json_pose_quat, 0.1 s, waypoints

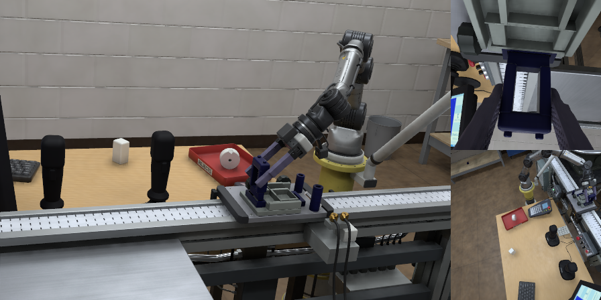R 498 411 280, 71 0 -71, 0 100 0, 50. Camera 1083 1571 842, -37 -85 -37, -93 35 12
{"arm": {"position": [0.498, 0.411, 0.280], "rotation": [0.382, 0.002, 0.924, 0.000], "gripper": 0.050}}

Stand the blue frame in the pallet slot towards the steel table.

{"arm": {"position": [0.499, 0.410, 0.270], "rotation": [0.382, 0.002, 0.924, -0.001], "gripper": 0.040}}
